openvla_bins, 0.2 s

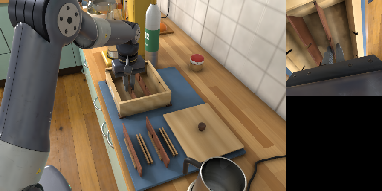R -54 -32 849, -1 75 66, -94 22 -27, 12. Camera 1499, 1 -75 -66

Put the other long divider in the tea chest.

128 128 128 128 128 128 47
